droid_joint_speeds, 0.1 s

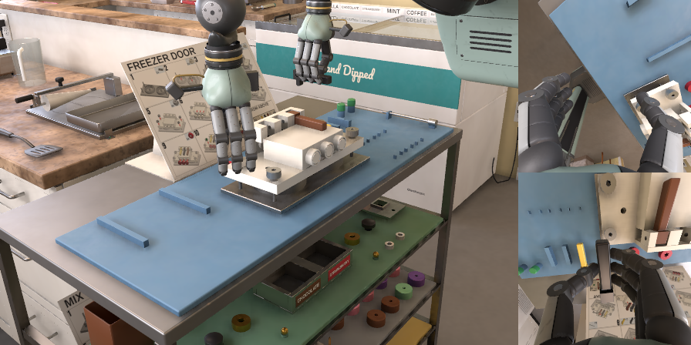R joints 105 33 -113 93 -71 14 60, 569 -175 202, 0 7 -100, -1 100 7, 13, tips 0 -16 144, 23 15 146, 0 15 146, -23 14 146. L joints 121 61 -128 130 -73 5 -60, 403 301 203, 0 0 -100, 82 -58 1, 98, tips 0 59 145, 23 -58 147, 0 -57 147, -23 -58 147. Torso joints 894. Base. Camera -230 930 566, 61 -67 -42, -75 -66 -4

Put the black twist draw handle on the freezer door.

[-0.05, -0.43, 0.21, 0.26, -0.01, -0.10, 0.70, 1.00, 0.000, 0.000, 0.000, 0.000, 0.000, 0.000, 0.000, 0.000, 0.000, 0.000, 0.000, 0.000, 0.01, 0.00, 0.00, 0.00, -0.01, 0.01, 0.00, 0.21, 0.000, 0.000, 0.000, 0.000, 0.000, 0.000, 0.000, 0.000, 0.000, 0.000, 0.000, 0.000, -0.004, 0.000, 0.000, 0.00]
